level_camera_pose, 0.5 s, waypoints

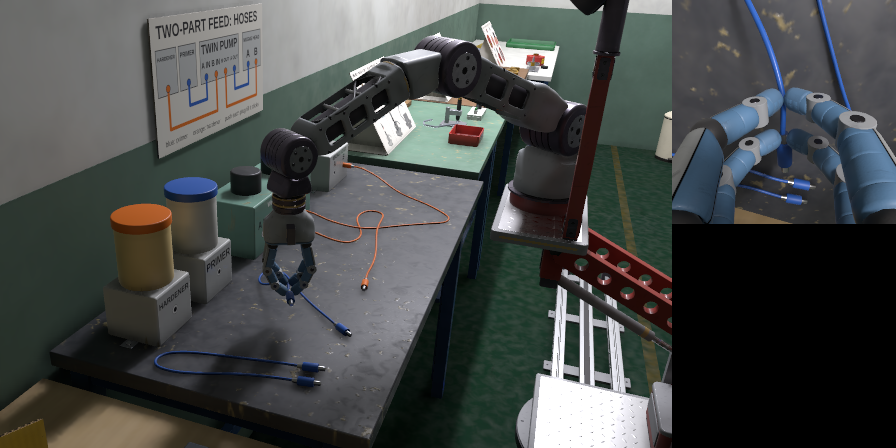R -67 573 1049, 1 100 0, 99 -1 15, 0, tips 18 -8 148, 18 8 148, -18 9 146, -18 -11 146. Base. Camera 654, 1 39 92, 100 -4 0
R483643512501600500599499515000t500500500i500500500m500500500r500500500 B500500500

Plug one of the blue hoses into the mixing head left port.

R474642532500600500590500457000t500508497i500490496m500494498r500506497
